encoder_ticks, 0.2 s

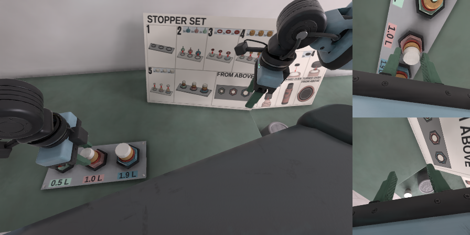R joints 134 77 -104 129 -85 90 0, 377 -349 119, 0 0 -100, 78 -63 0, 60. L joints 109 46 -86 129 86 -92 167, 382 170 74, 0 0 -100, 99 -10 0, 40. Torso joints 415. Base. Camera 175 -24 458, 51 -18 -84, -34 -94 0
3569,2926,866,3513,1087,3075,2048,60,3291,2571,1072,3512,3030,996,3944,40,415,0,0,2048

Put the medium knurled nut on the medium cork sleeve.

3569,2926,866,3513,1087,3075,2048,60,3290,2571,1076,3512,3031,993,3682,23,415,0,0,2048
